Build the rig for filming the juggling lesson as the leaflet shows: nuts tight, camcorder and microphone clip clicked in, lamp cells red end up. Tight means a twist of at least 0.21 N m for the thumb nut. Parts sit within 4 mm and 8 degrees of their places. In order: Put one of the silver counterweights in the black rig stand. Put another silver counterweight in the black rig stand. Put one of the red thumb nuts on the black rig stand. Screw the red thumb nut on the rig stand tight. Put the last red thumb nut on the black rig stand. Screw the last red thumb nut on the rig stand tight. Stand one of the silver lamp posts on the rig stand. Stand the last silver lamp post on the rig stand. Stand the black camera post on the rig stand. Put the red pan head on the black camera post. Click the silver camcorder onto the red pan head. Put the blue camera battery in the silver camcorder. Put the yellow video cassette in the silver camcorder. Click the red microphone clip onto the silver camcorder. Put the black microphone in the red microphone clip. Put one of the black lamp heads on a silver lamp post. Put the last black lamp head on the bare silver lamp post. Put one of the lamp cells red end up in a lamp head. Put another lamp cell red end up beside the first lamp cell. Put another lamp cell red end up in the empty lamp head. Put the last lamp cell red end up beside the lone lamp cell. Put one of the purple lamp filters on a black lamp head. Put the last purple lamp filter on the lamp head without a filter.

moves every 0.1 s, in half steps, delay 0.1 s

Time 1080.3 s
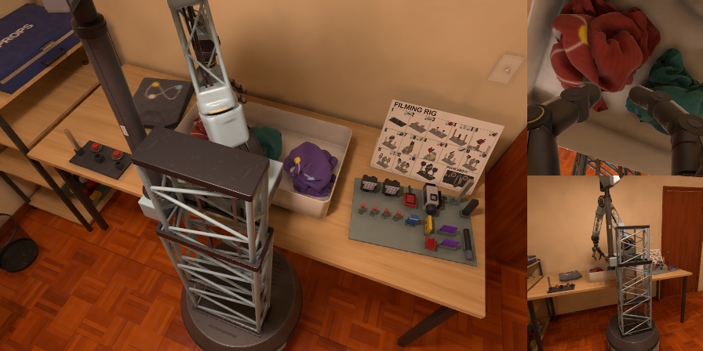C553 R455737530503600501600497503030t500472675i530624657m500526678r470621661e453574461

R693502464498550499500
R683504455498550499500
R677502445499548497500
R672500438501548498500
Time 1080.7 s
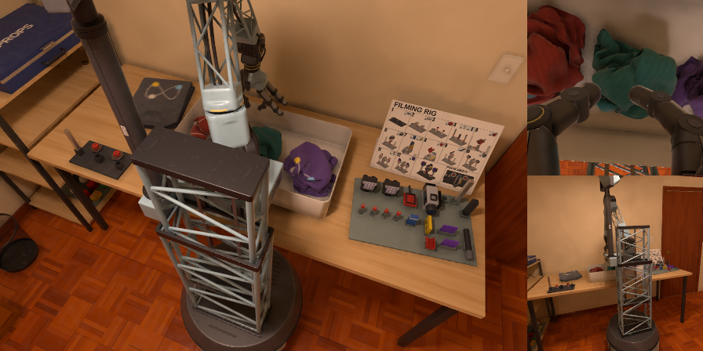C553 R495737523502600499595498468030t500472675i530624657m500526678r470621661e468573462

R665498433501546498500
R662498431501544498500
R659500432499544497500
R655502435499544497500
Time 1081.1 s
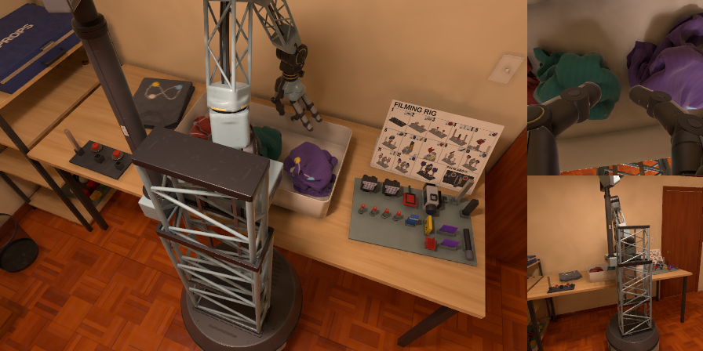C553 R529737509501600499579499439030t500472675i530624657m500526678r470621661e482572462

R656502437498544499500e560522533
R655502436498542499500
R653502436501542498500
R655504435501544498500
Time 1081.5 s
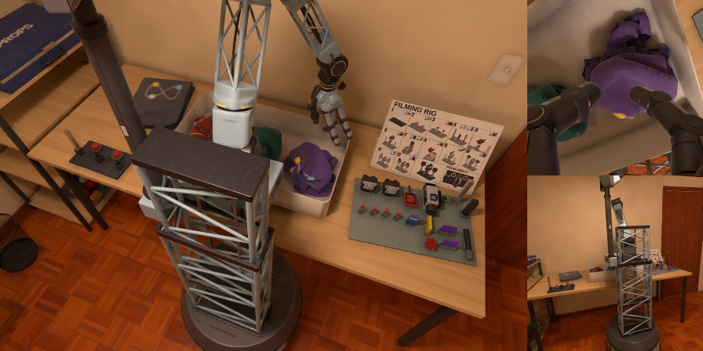C553 R560737495500600499556499417030t500472675i530624657m500526678r470621661e496576468

R663504434501544498500
R668504436499546497500
R679500432501548498500
R686498427501548498500
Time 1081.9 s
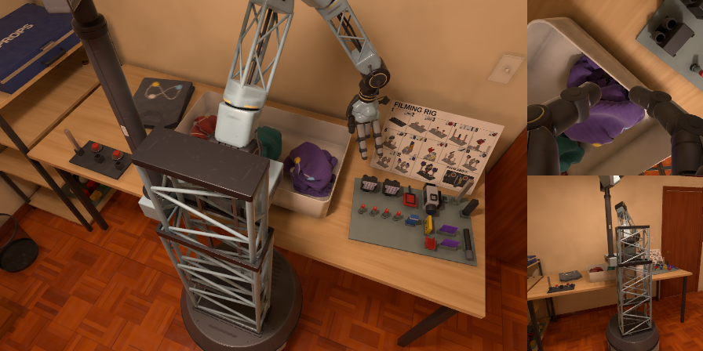C553 R593738481500600499527499404030t500472675i530624657m500526678r470621661e515584473

R694498420501550498500
R695498416501552498500
R693500417501546498500
R688504417502532496500e630594478
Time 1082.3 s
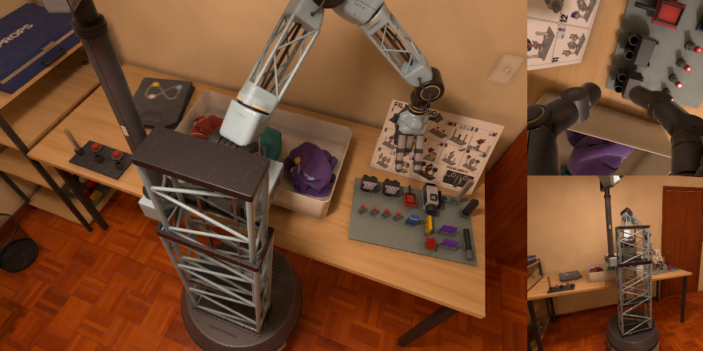C553 R632737465499600499491499400030t500472675i530624657m500526678r470621661e540600476

R676504424502518496500
R660502435502508496500
R644500445
R631496454
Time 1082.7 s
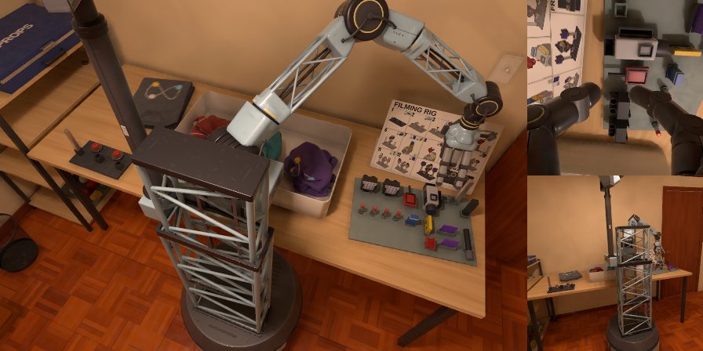C553 R668738449499600499475499403030t500472675i530624657m500526678r470621661e566619469

R608504465
R578522475
R546538487
R521540499
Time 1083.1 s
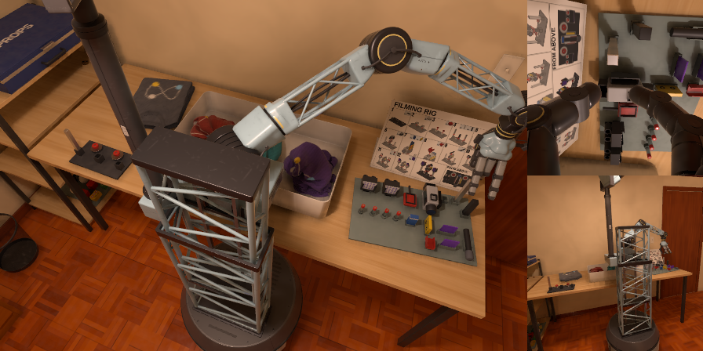C553 R691739440499600499475499403030t500472675i530624657m500526678r470621661e582635458

R505528504
R499512506
hold
hold
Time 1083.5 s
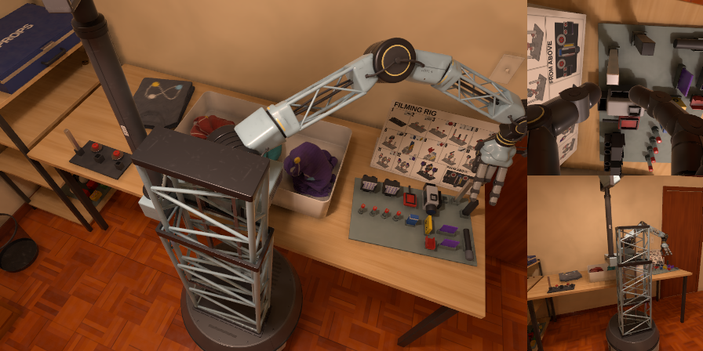C553 R694746440500600500475500403030t500472675i530624657m500526678r470621661e585640456

hold
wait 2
R499500502
hold
hold
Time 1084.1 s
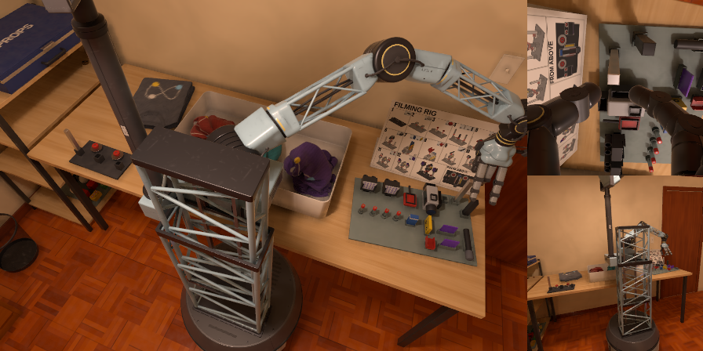C553 R694746440500600500475500403030t500472675i530624657m500526678r470621661e585640457

hold
R498506499
R500516500
R503530499
R504540500
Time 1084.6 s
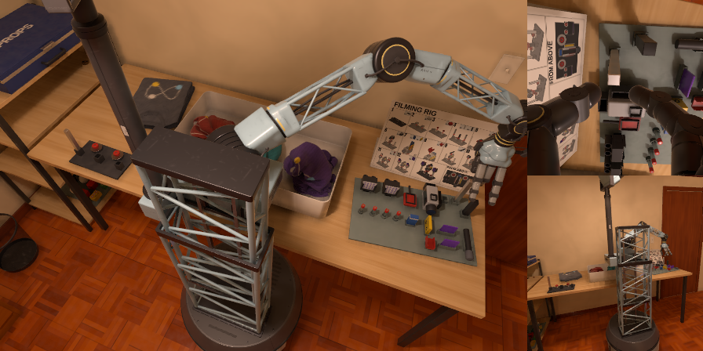C553 R693747441500600500475500403030t500472675i530624657m500526678r470621661e585640457

R502546501
R501544503
R502534501500500500500
R500524500
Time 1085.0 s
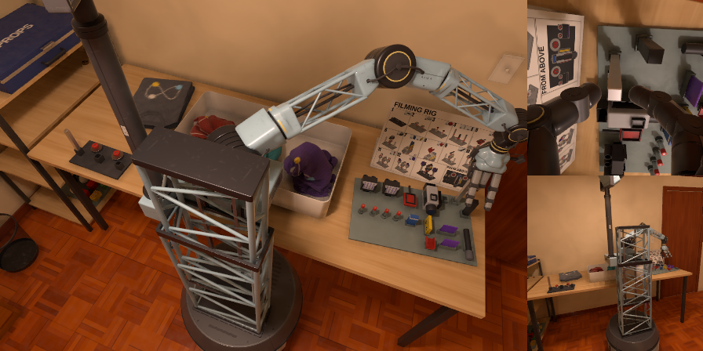C553 R694756441500600500475500403030t500472675i530624657m500526678r470621661e587645457

hold
hold
R500498500
hold
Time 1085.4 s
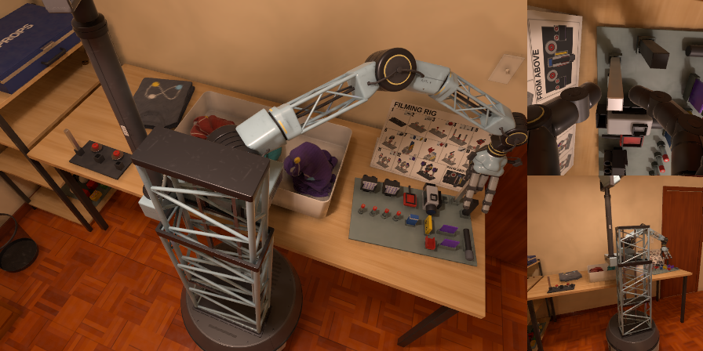C553 R694759441500600500475500403030t500472675i530624657m500526678r470621661e588647457

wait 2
Rt500502500m500497500r500504496
Rt500504500m500495500
hold
Rt500504500m500495500
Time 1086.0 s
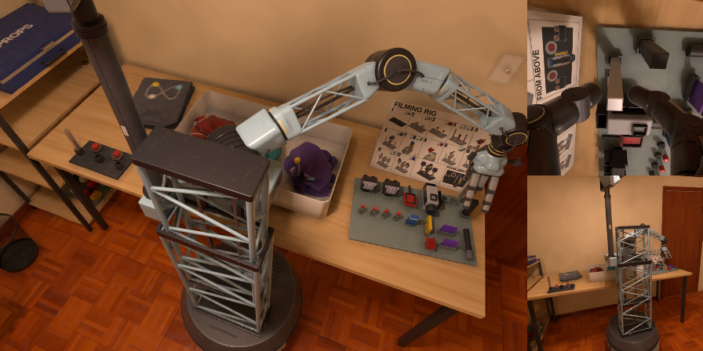C553 R694759441500600500475500403026t500474675i530624657m500523678r470620661e588647457

Rt500504500m500495500
Rm500495500
Rt500504500m500495500
Rm500495500
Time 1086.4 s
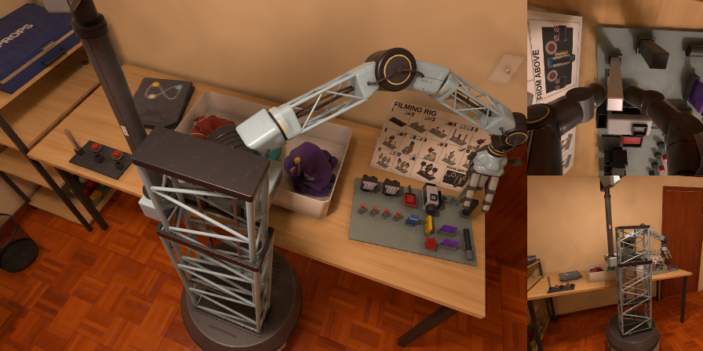C553 R694759441500600500475500403016t500478675i530624657m500518678r470620661e588647457

Rt500499501m500499500
Rt500504498i500499501m500492496r500503497
Rt500510496i500495504m500484493r500499500
Rt500514494i500491507m500480490r500496503
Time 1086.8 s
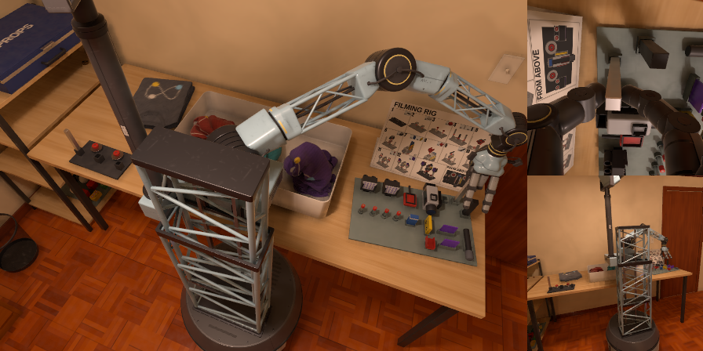C553 R694759441500600500475500403012t500479675i530624658m500515678r470619662e588647457

Ri500492506m500481491r500495504
Ri500492506m500480491r500496503
Ri500492505r500497502
Ri500492505
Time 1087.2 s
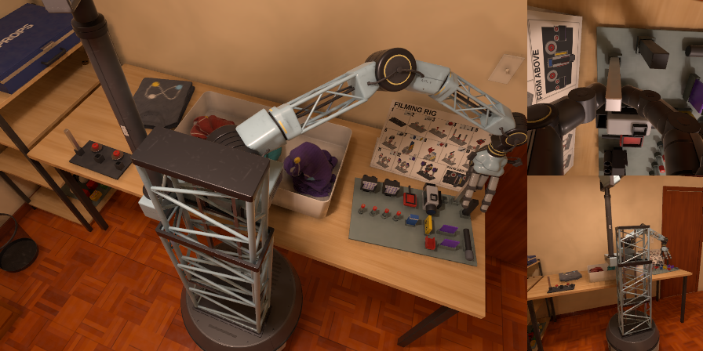C553 R694759441500600500475500403010t500480675i530613666m500514677r470610669e588647457

Ri500492505r500499500
Ri500492505
Ri500492505
Ri500492504r500504497
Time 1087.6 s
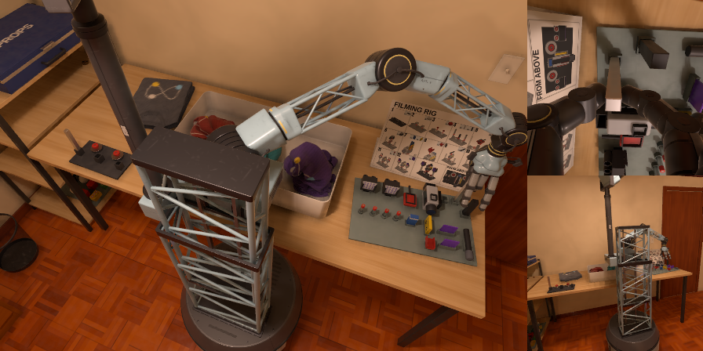C553 R694759441500600500475500403010t500480675i530603672m500514677r470603673e588647457

R498498499
R499494497
R501492498i500497501m500481492e497502505
R500488500
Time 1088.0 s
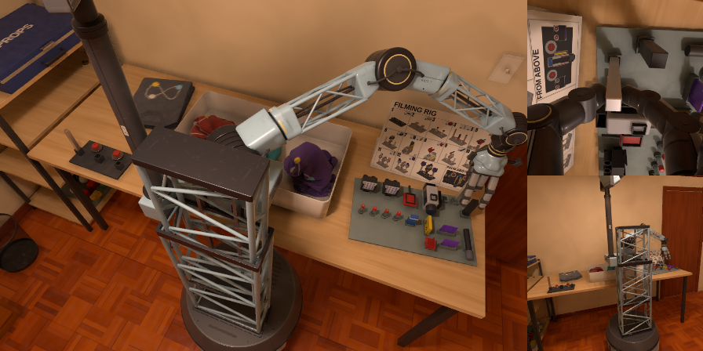C553 R694758440500600500475500403010t500480675i530596675m500514677r470602674e588647457

R499484502
R500474500
R500466500
R501454503
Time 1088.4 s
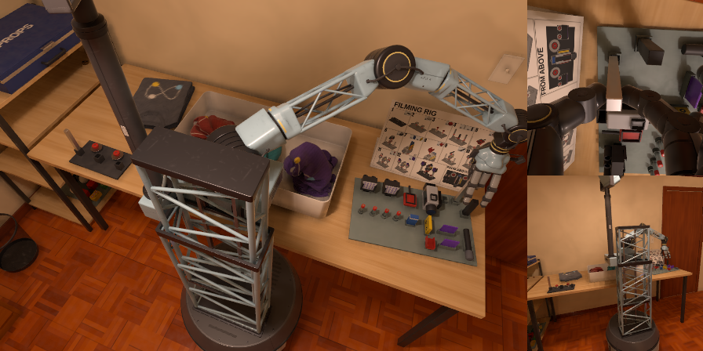C553 R694754440500600500475500403010t500480675i530594676m500514677r470602674e587646457

R501438503
R500424500
R496422498
R496438498
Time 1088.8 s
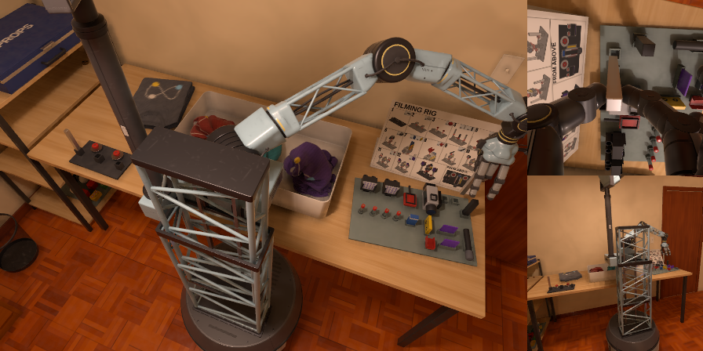C553 R694741441500600500475500403010t500481675i530594676m500514677r470602674e585640457

R498460499
R499480502
hold
hold
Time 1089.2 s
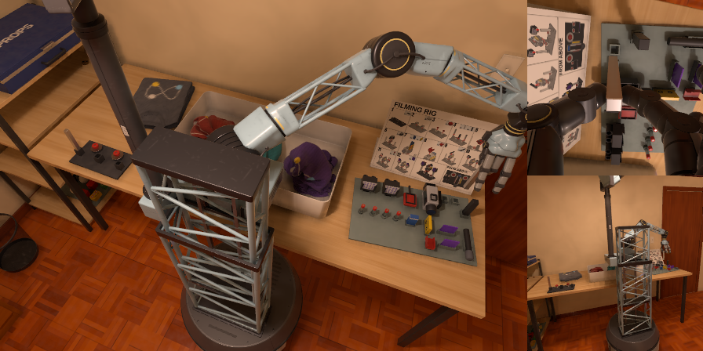C553 R694734441500600500475500403010t500481675i530594676m500514677r470602674e583635456

hold
hold
hold
R500488500
R501474498
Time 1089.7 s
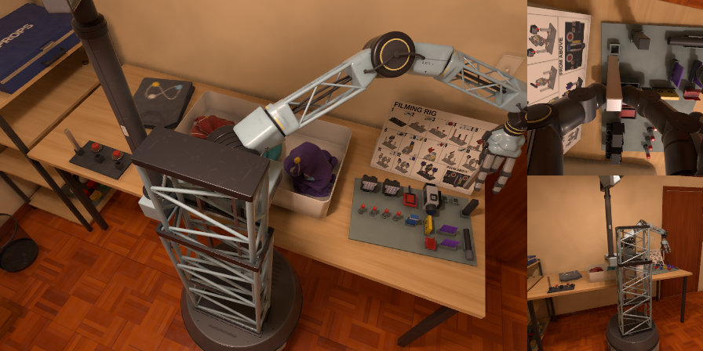C553 R694734441500600500475500403010t500481675i530594676m500514677r470602674e583635456

R500452500
R494438504
R469434514
R434442522
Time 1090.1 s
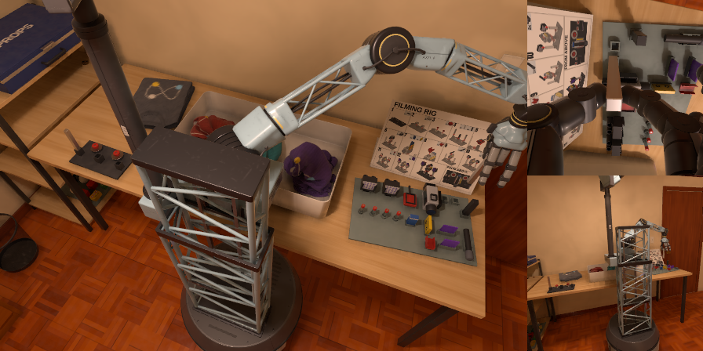C553 R693724441500600500475500403010t500481675i530594676m500514677r470602674e582632455

R400462534e420416552
R380482542
R363496554499494502500
R349498561499486502500
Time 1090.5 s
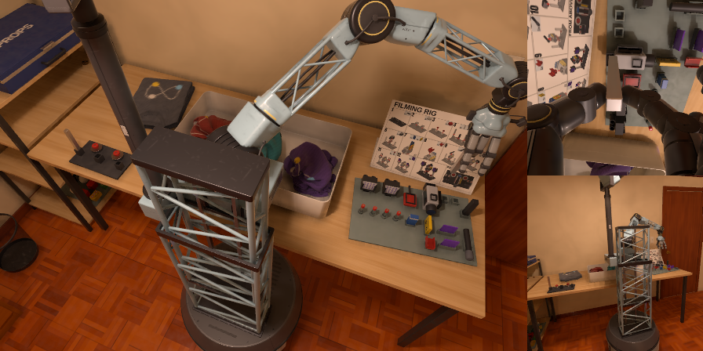C553 R673718448501600500475501403010t500481675i530594676m500514677r470602674e566615464

R337496564497474501500
R330498563496462503500
R325500565496452503500
R322504570498446504500
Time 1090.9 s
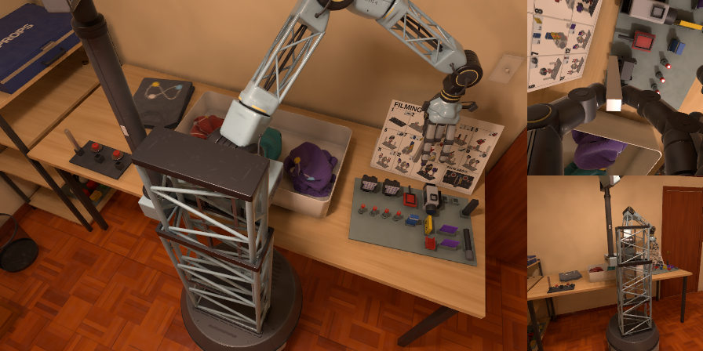C553 R640718461501600500496500400010t500481675i530594676m500514677r470602674e541596470

R321504578499444502500
R327502579497446501500
R332498577496450503500
R337498573498452504500
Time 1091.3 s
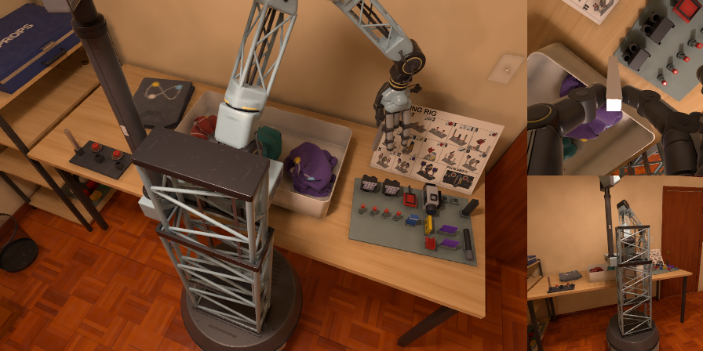C553 R604718477502600499533499406010t500481675i530594676m500514677r470602674e515580465

R340498570499452502500
R341498568499452502500
R337500568499452502500
R334502569499450502500
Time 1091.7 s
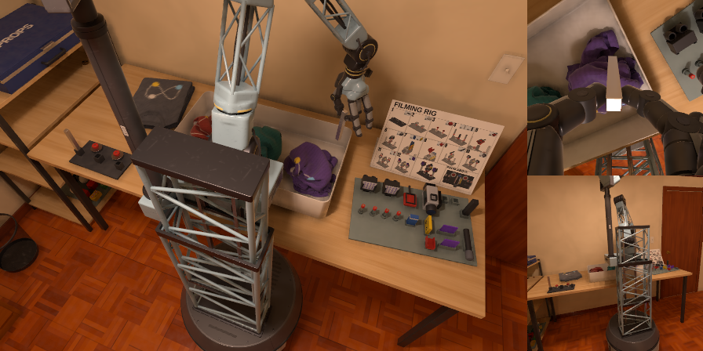C553 R571718491502600499563498422010t500481675i530594676m500514677r470602674e496571455

R334498569499450502500
R335494572499448502500
R334494578499446502500
R331496583499444502500
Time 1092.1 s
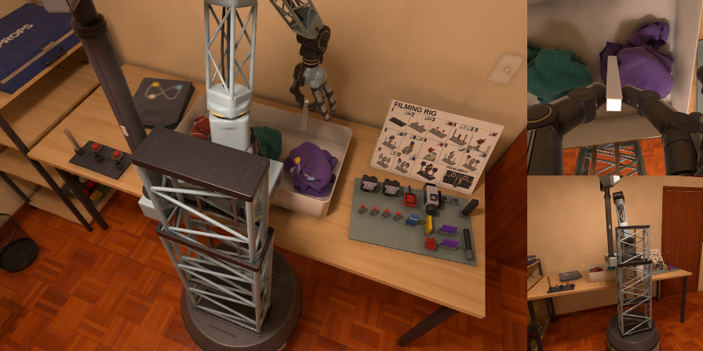C553 R537717506503600499587497450010t500481675i530594676m500514677r470602674e484566446

R322500581499444502500
R313502575499444502500e452504508
R305500560501444503500
R299498546501444503500
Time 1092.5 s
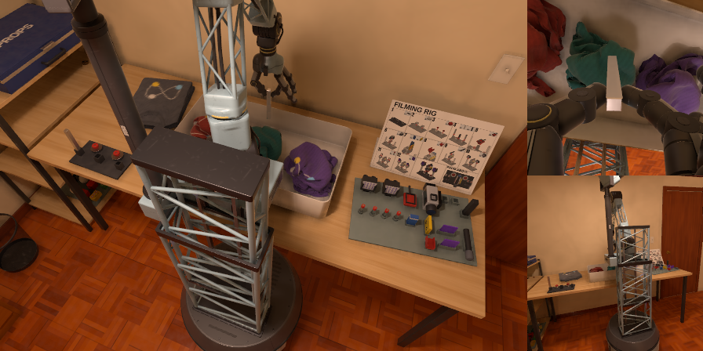C553 R501717522504600499599496488010t500481675i530594676m500514677r470602674e475566445

R295496530501444503500
R295498517501444503500
R294500499501442503500
R299502479501442503500
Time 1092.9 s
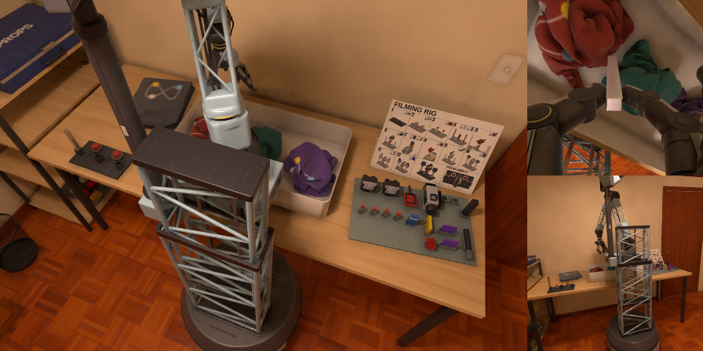C553 R459717527504600501596495528010t500481675i530594676m500514677r470602674e465567445

R305504458501444503500
R308506443501444503500
R310508429499444502500
R313506417499444502500
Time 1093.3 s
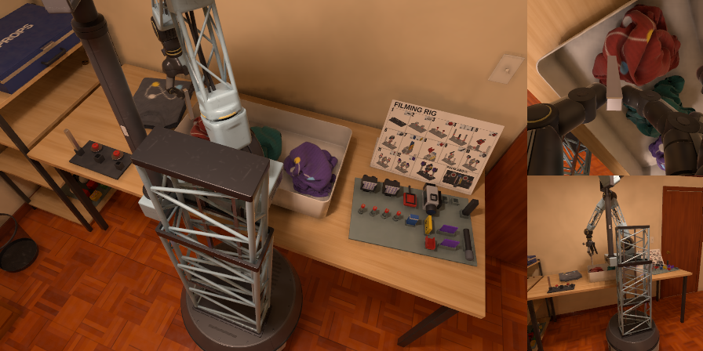C553 R419718518504600503577495564010t500481675i530594676m500514677r470602674e456568443

R315502409501444503500e441510485
R316500408501446503500
R321502410499456502500
R331506417499470502500
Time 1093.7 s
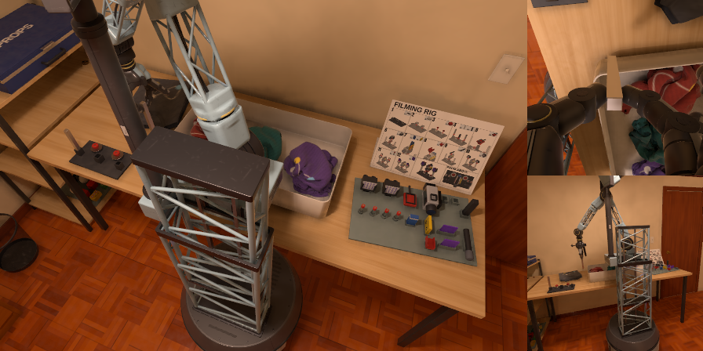C553 R381718500503600505547494588010t500481675i530594676m500514677r470602674e444570441

R354518426499486502500
R374534433
R412564453
R449586473
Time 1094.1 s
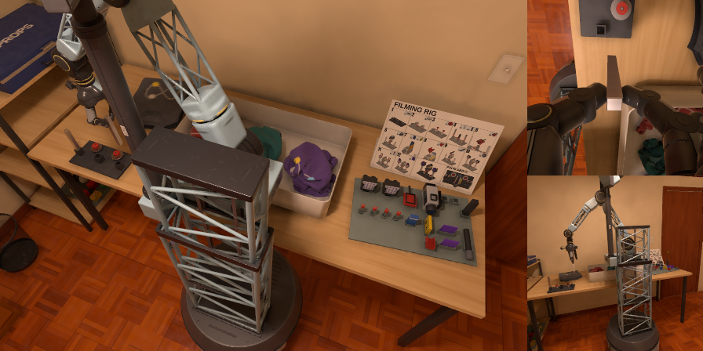C553 R352723485503600505538494592010t500481675i530594676m500514677r470602674e428576441

R480588491
R495574502
R501554507
R503538508
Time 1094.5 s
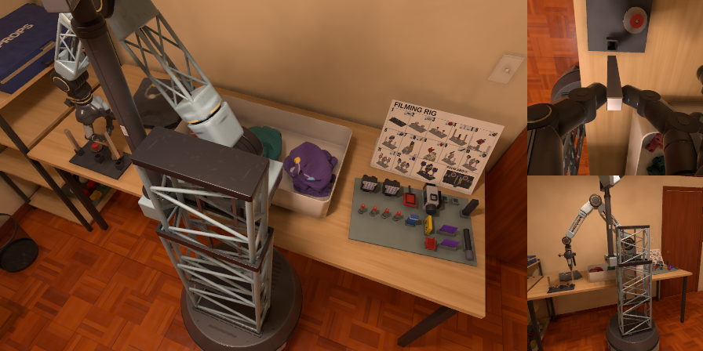C553 R348740483503600505538495592010t500481675i530594676m500514677r470602674e415584445

R502518505
hold
hold
hold
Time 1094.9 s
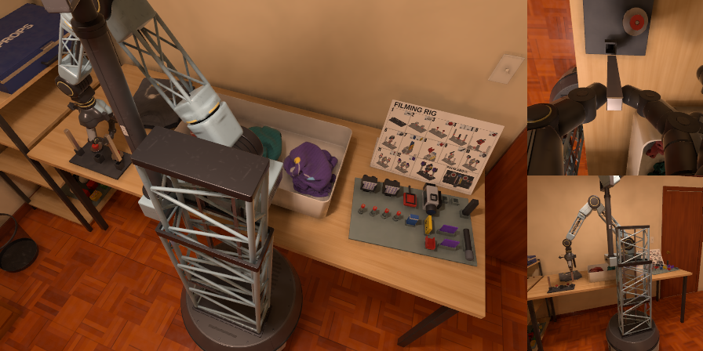C553 R348744484502600505539495592010t500481675i530594676m500514677r470602674e412586447

R497502501
R495506502499498502500
R491510505
R488512506
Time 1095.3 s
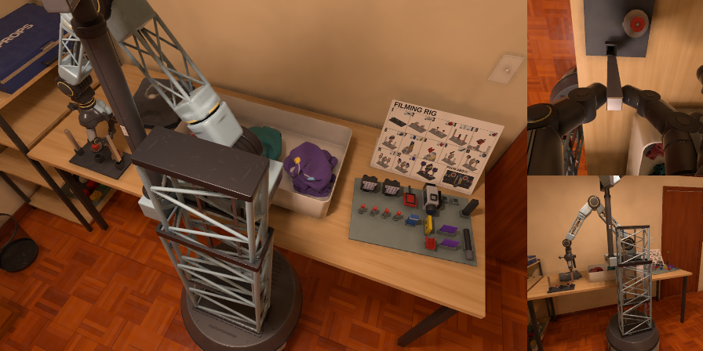C553 R347744484501600504538495592010t500481675i530594676m500514677r470602674e412586447

R488516503499500502500
R490518502
R496514503
R499508502
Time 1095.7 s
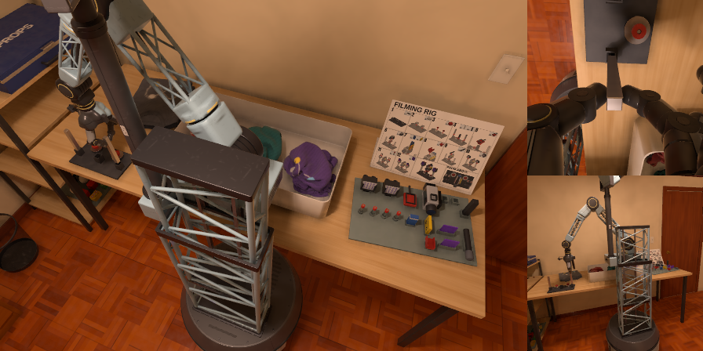C553 R345748485501600504538496592010t500481675i530594676m500514677r470602674e410589449

R501504498
R501502498
hold
hold
hold
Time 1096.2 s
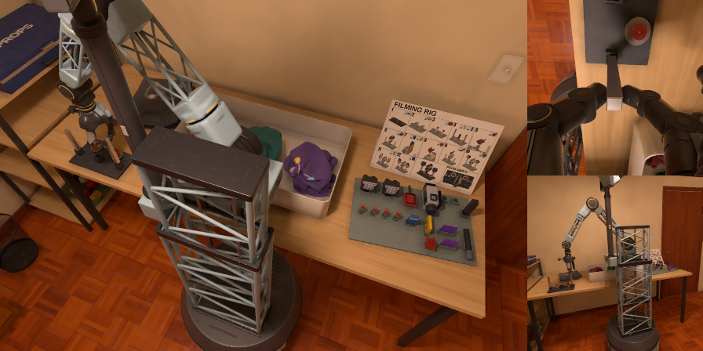C553 R345749485500600504538496592010t500481675i530594676m500514677r470602674e409589450

hold
hold
R503500499
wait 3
R500500500
R497502501
R497504501
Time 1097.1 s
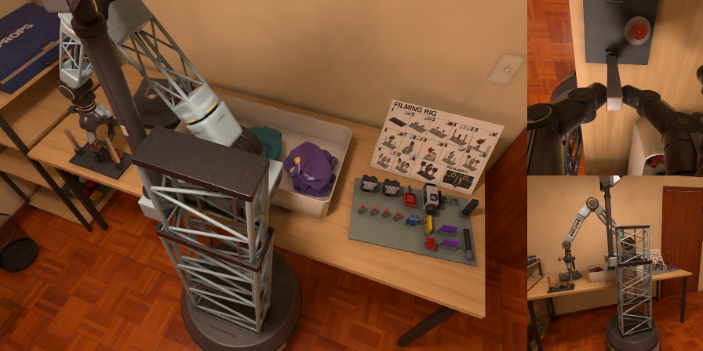C553 R345749485500600504538496592010t500481675i530594676m500514677r470602674e409589450

R499506502
R501506503
R502506501
R500506500
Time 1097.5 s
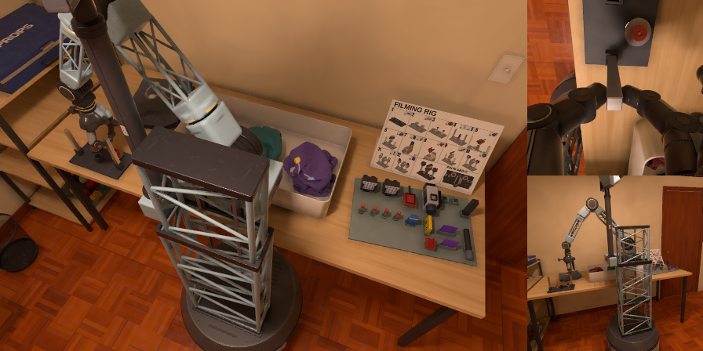C553 R344750485501600504538496592010t500481675i530594676m500514677r470602674e408590450

R500508500
R500510500
R503510499
R501510498
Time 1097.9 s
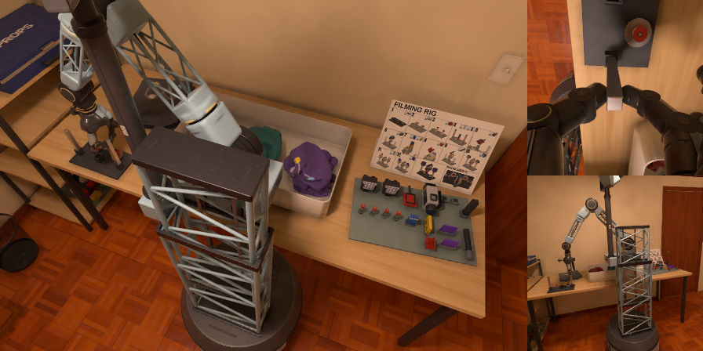C553 R344752486501600504538496592010t500481675i530594676m500514677r470602674e407591451

R501510498
R500512500
R500512500
R500512500
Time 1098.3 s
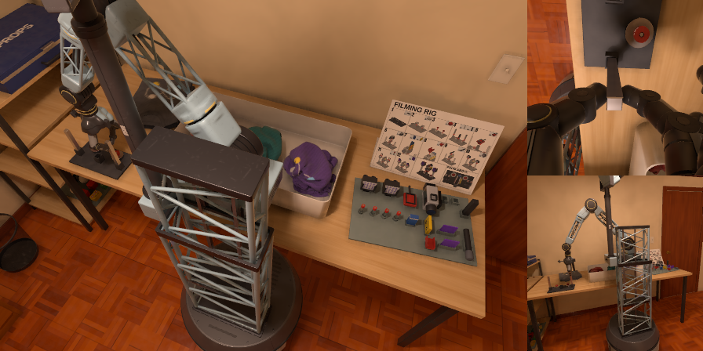C553 R344754485501600504538496592010t500481675i530594676m500514677r470602674e406592451

R500512500
R499510502
R499508502
R500508500
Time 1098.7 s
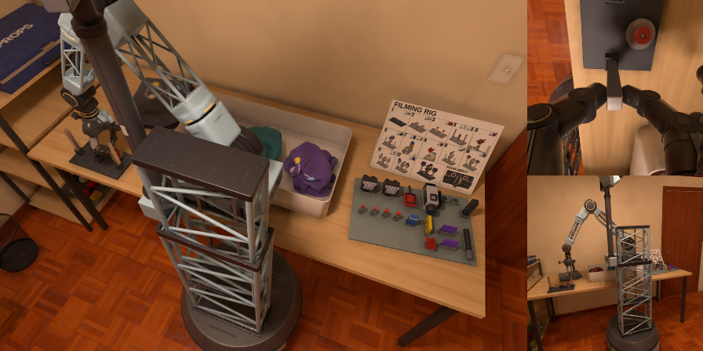C553 R344757485501600504538496592010t500481675i530594676m500514677r470602674e404594452

R501508498
R501506498
R500506500
R502506501
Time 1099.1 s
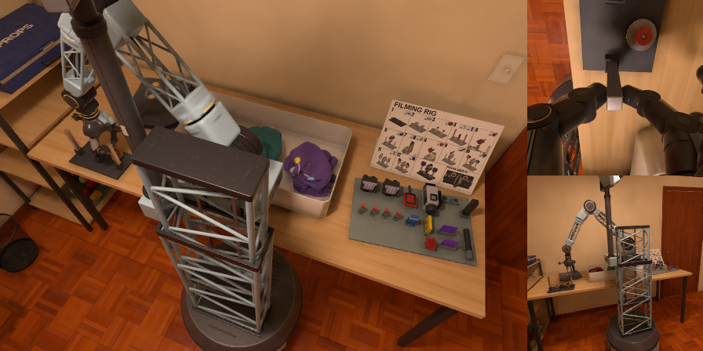C553 R344758485501600504538496592010t500481675i530594676m500514677r470602674e403595452

R500500500
hold
R500500500
hold
hold
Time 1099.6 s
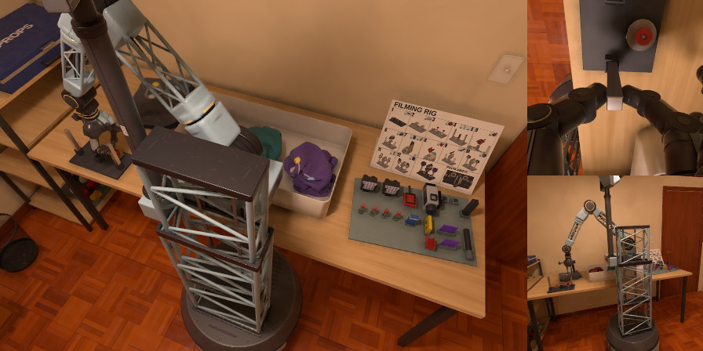C553 R344758485501600504538496592010t500481674i530594676m500514677r470602674e403595452

hold
Rt500511496m500484493r500506497
Rt500504499m500493498r500502499
Rt500499500m500500501r500499501
Rm500501500
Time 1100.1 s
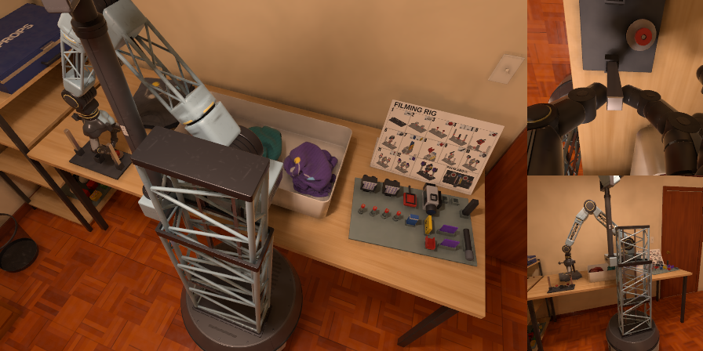C553 R344758485500600504538496592012t500480675i530594676m500515678r470604673e403595452

hold
Rt500499500m500500499
Rt500497500i500506497m500503499r500504498
Rt500492500i500511494m500509499r500508495
Rt500488500i500517491m500512500r500514490
Rt500492501i500516490m500509501r500510493
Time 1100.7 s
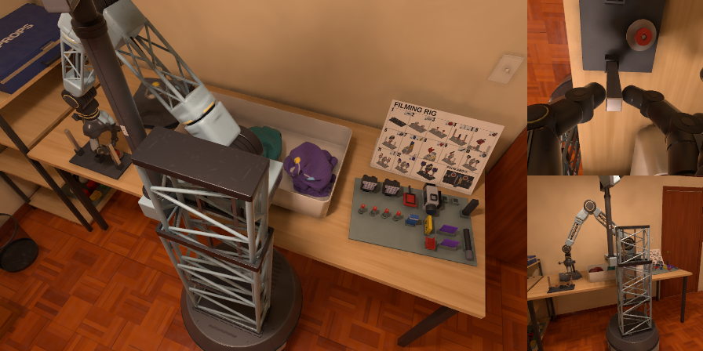C553 R344758485500600504538496592020t500476675i530600674m500519677r470606672e403595452

Rt500496501i500514490r500513490
Rt500500501i500512491
Rr500508493
Ri500506496
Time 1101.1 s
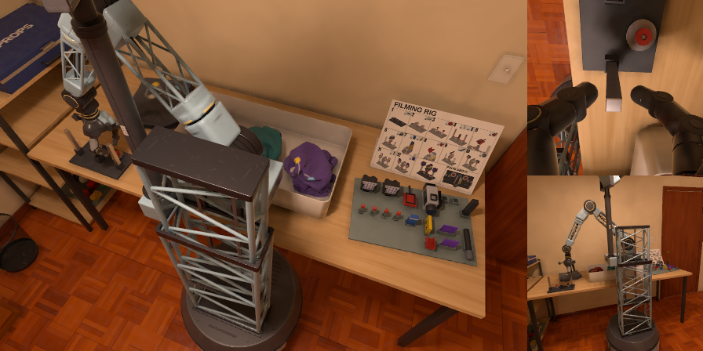C553 R344758485500600504538496592036t500469676i530619662m500528678r470619662e403595452

Rr500504496
Ri500501499r500504496
Rr500505496
Ri500502498r500503497
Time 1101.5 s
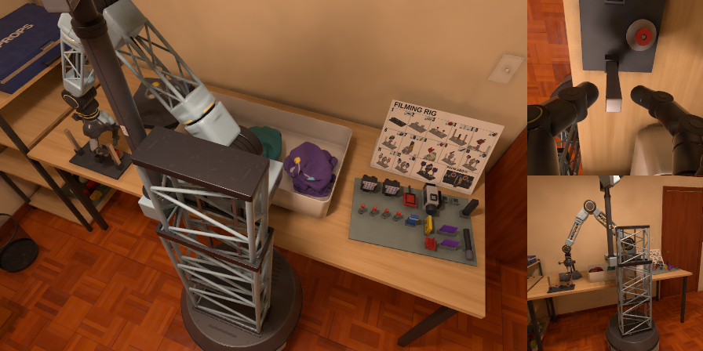C553 R344758485500600504538496592035t500469676i530623658m500528678r470621660e403595452

Ri500503497r500503497
hold
R502490501
R502476501
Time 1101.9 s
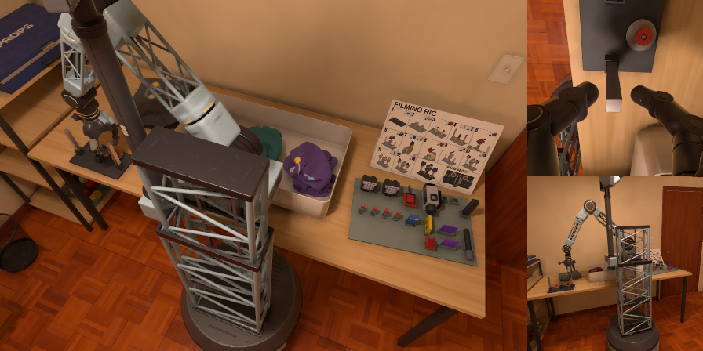C553 R344758485500600504538496592035t500469676i530622659m500528678r470624657e403595452

R502456501i500504496
R502438501
R519420507
R541410515
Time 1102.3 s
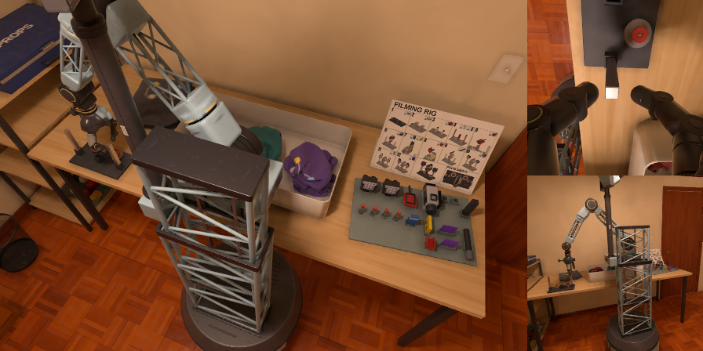C553 R344750486500600504538496592035t500469676i530622659m500528678r470625657e408590450

R579432538
R611464560
R647494577498506499500
R670502581498516499500
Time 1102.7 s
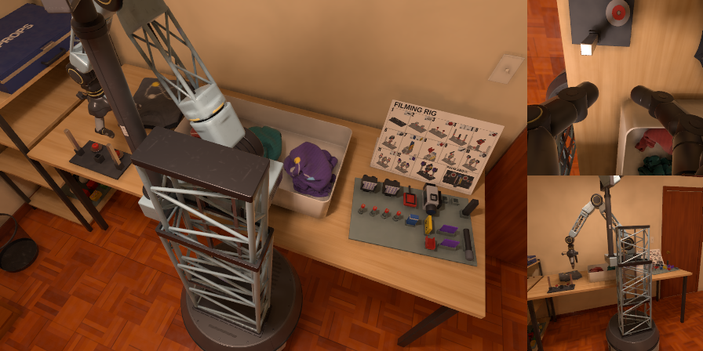C553 R359737493500600505538496592035t500469676i530622659m500528678r470625657e423581449

R685502582498534499500
R688502583498548499500
R689500586500556500500
R694496586501556498500
